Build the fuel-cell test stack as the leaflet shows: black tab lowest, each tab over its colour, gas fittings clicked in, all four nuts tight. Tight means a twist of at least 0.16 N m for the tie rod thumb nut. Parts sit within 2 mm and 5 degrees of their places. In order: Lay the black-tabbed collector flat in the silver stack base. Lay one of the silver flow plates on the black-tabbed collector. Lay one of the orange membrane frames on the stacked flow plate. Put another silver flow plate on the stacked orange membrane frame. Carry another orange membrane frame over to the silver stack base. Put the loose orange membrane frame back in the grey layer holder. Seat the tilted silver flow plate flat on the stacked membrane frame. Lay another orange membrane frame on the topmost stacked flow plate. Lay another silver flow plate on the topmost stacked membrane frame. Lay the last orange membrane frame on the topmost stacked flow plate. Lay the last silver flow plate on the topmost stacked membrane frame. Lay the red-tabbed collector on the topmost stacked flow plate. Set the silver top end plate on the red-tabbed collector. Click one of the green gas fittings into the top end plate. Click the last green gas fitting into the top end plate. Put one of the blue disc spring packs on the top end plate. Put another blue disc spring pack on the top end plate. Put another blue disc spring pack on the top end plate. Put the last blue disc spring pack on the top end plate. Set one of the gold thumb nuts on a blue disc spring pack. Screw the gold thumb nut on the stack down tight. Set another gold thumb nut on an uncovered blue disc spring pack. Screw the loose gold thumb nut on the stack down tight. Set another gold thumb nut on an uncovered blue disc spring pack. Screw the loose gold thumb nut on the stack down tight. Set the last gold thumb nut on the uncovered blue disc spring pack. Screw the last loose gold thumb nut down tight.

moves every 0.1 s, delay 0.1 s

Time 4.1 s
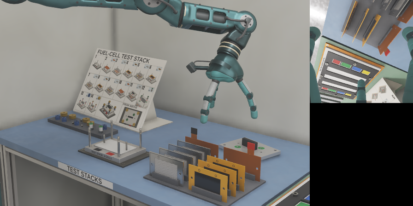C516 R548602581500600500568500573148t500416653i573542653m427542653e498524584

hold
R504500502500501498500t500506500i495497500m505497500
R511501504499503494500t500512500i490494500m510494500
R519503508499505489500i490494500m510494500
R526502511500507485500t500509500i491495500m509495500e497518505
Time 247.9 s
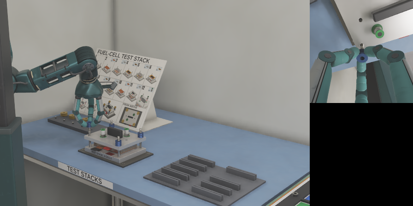C516 R445635657498600498500498400013t500487652i513507651m485509652e382594635

R500511499i483493491
R500514500i483493491
R500514500i482493491
R499513500i482493490
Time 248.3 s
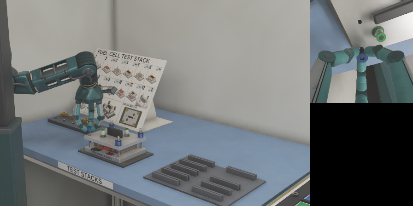C516 R445641657498600498500498400013t500487652i513507652m485508652e381594635

R499508500i482493490
Ri482493490m519489488
Ri482493490
Ri482493490
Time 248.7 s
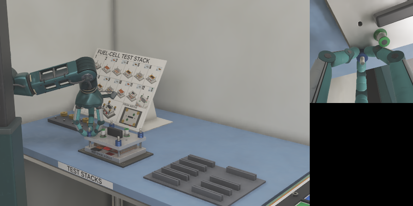C516 R445643657499600498500498400013t500487652i513507652m485508652e380594635

Rt500509495i486495493m515492491
Rt500503499i495498498m505497498
Rt500499500i501500500m499500500
Rt500499500i501501500
Rt500498500i502501500m499501500
Rt500498500i502501500m498501500
Rt500493500i505503500m496503500
Rt500491500i506503500m495503500
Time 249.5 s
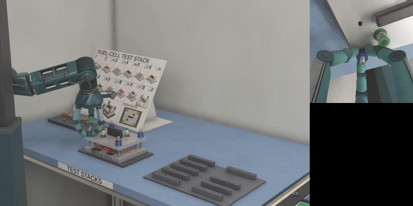C516 R445643657499600498500498400018t500485652i515509652m483510652e380594635

Rt500490501i507504501m497501500
Rt500492501m500500501
R501499501i505503501m501499500
R501494501t500499500i499500500m502499499
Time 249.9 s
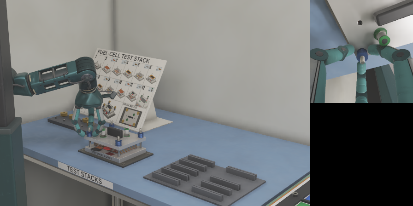C516 R444643657498600498500498400031t500476652i520511652m479512653e380594635

R502488501t500508498i491495497m509495496
R501485500t500514495i484491492m515492492
R499486502500499500500t500515494i483490491m516491491
R498491511500495500500t500505498i493496496m506496496
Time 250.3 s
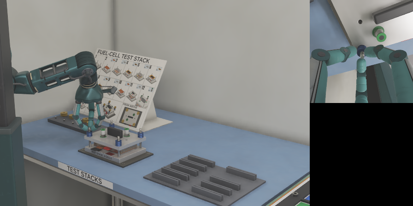C516 R445638657499600498500498400010t500484649i510506648m489506648e381594635

R498498521500490500500t500491503i509505504m491505504
R497503528500485500500t500483506i518510507m483510507
R497505533500482500500t500485504i517510506m484509506
R497506535500481499500
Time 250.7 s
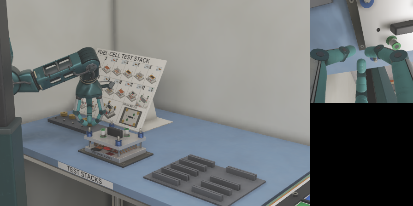C516 R443638667499600498518498402026t500476651i517510650m482510651e383594636

R496505534500481499500m495503501
R496505533500481499500
R496505534501481499500
R496505535501481500500
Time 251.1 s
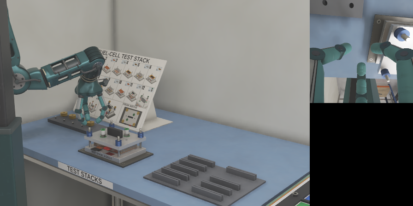C516 R441640684502600497549496413041t500471652i524514652m475514652e390592642

R496506536501482500500
R496506540502482500500
R496506543502481500500
R496508546501482501500
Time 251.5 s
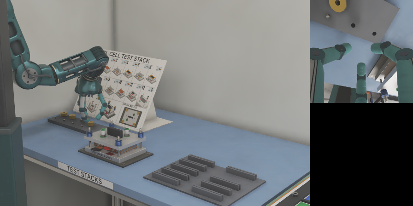C516 R439643699503600499569497428041t500471652i524514652m475514652e395591648

R495510548501485502500
R496512539501491502500
R497512526501496501500
R498507512
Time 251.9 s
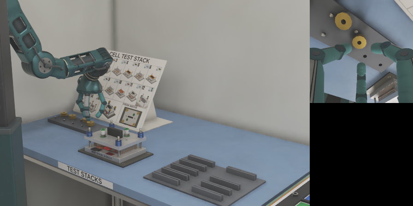C516 R437648718500600499582499442041t500471652i524514652m475514652e403585661

R499502503
hold
hold
R501506500t500501500i498499500m502499500
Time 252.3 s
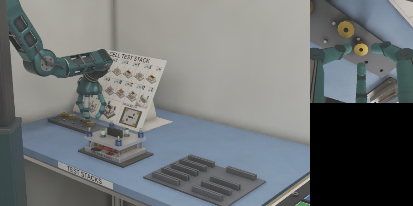C516 R436649720501600500582500442041t500471652i524514652m475514652e404584663

R501513500t500505499i494496498m507496498
R500515500t500501500i498499500m502499500
R500512499i501501500m499501500
R500507499t500498501
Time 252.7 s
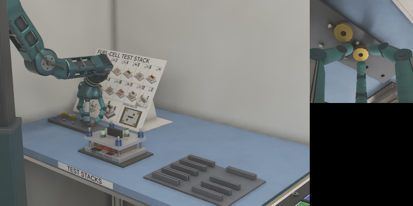C516 R437654720500600500582500442034t500474652i521512651m479512652e405583664

hold
hold
Rt500503500i498499500m502499500
Rt500505500i497498500m504498500
Rt500505500
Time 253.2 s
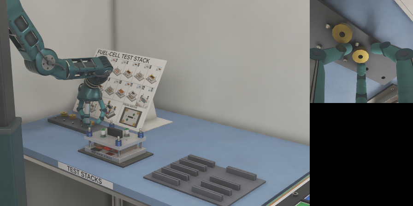C516 R437655720501600500582500442039t500473653i524514652m476514652e405583664

Rt500505500i497498500m504498500
Rt500505500i497498500m504498500
Rt500505500i497498501m504498501
Rt500500499i497498501m504498500
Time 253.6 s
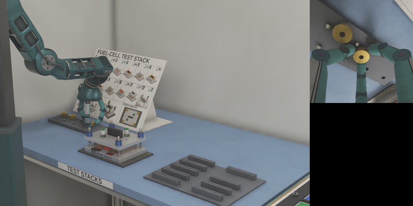C516 R437655720501600500582500442029t500478653i520512652m480511652e405583664

Rt500499500i496498500m500500499
Rt500507497i493496496m508495496
Rt500514495i486492492m515491492
R499498500i486492492
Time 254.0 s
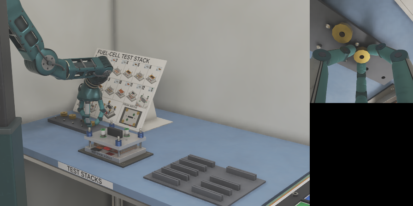C516 R437655719501600500582500442025t500480652i518510653m482511652e405583664

R500486500
R501473499500501501500
R506461492500504501500
R512456483500506500500t500512494i485492492m515492492
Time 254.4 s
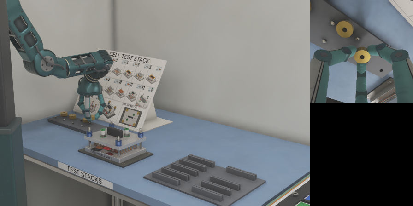C516 R438644718500600500580500440023t500481652i518510652m482510652e404584662

R521464472499508500500t500514494i483491491m517491491
R528477463499509500500t500515492i481489489m519490489
R532488458500509500500t500516493i480489489m520489489
R533495456500510500500m520489489
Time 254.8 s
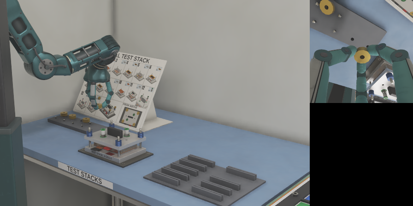C516 R449633703500600501572500430023t500482652i518510652m483510652e407585655

R533498456499510500500m520490489
R533499456499510500500
R533500456499511500500t500516492m520490489
R533500456499511500500i480489489m520490489
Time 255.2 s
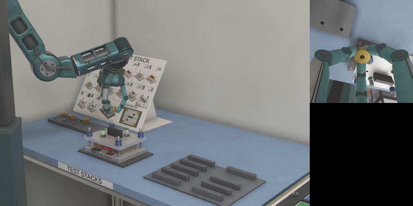C516 R463632687500600501561501421022t500482652i518510652m483510652e412584650

R533500456499510500500i480489489m520490489
R533500456500509500500i480489489m520490489
R533499457500507499500i480489489m520490489
R532500458499506499500i480489489m520491489
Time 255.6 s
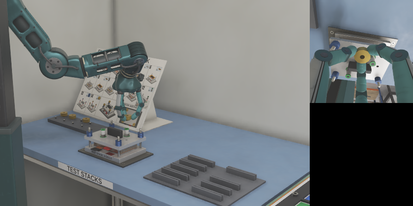C516 R478633667499600501549501413022t500482652i518510652m483510652e420581643

R526502466499505499500i480490489m520491489
R518503476i480490489m520491489
R509502488i480490489m521491489
Ri480490489m521491489
